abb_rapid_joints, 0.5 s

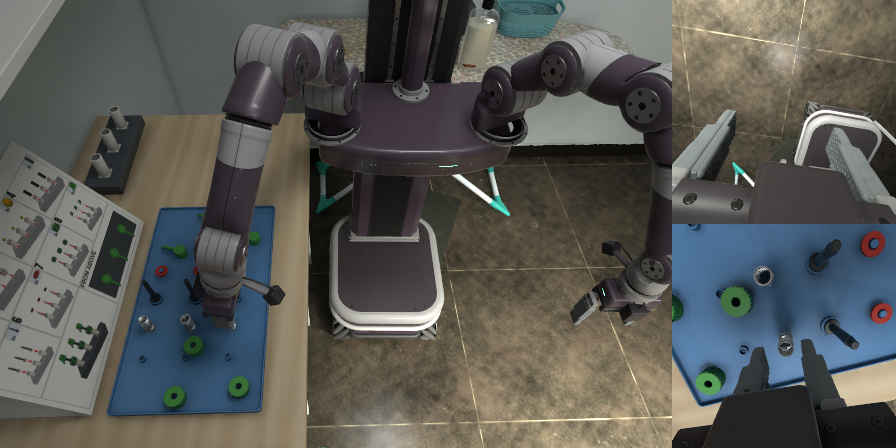R joints 20 36 14 85 -14 44 85, 492 -385 877, -2 -17 -98, -100 7 0, 35. L joints 26 41 22 87 1 30 -27, 450 371 777, 0 0 -100, 0 -100 0, 94. Torso joints 635. Base. Camera 839 -183 1633, -59 0 -81, -1 100 1
T_ROB_R: MoveAbsJ [19.5,35.8,13.6,84.6,-14.3,44.1,84.7], vmax, fine, tool0;
T_ROB_R: g_MoveTo 35.3;
T_ROB_L: MoveAbsJ [26.0,41.3,21.6,87.1,0.7,29.9,-26.6], vmax, fine, tool0;
T_ROB_L: g_MoveTo 94.0;
Set_torso [634.7];
Set_base [0.0,0.0,0.0];

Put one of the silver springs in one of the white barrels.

T_ROB_R: MoveAbsJ [19.7,38.2,15.2,84.1,-15.2,40.6,85.8], vmax, fine, tool0;
Set_base [-0.1,-0.2,0.0];
